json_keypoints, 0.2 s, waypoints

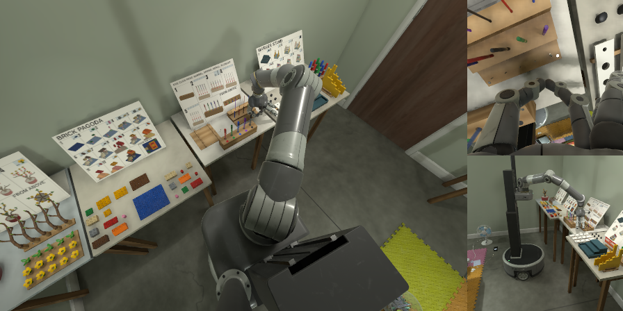R 674 -348 838, 4 -8 -100, -24 -97 7, 0, tips 0 -11 176, 30 121 161, 0 8 178, -30 117 163. Base. Head -25 60. Camera 1 128 1709, 45 -21 -87, -42 -91 0
{"arm": {"points": [669.0, -338.2, 957.3, 676.6, -338.6, 837.2, 671.8, -358.0, 838.6], "thumb": [0.0, -10.6, 175.7], "index": [30.3, 120.5, 160.8], "middle": [0.0, 7.9, 178.0], "ring": [-30.3, 117.4, 163.2]}, "base": [0.0, 0.0, 0.000], "head": [-0.436, 1.046]}

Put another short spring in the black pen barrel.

{"arm": {"points": [668.5, -337.9, 943.3, 676.6, -338.6, 823.1, 671.8, -358.0, 824.6], "thumb": [0.0, -9.5, 175.4], "index": [30.3, 119.9, 160.7], "middle": [0.0, 6.1, 177.4], "ring": [-30.3, 117.3, 163.3]}, "base": [0.8, 0.0, 0.000]}
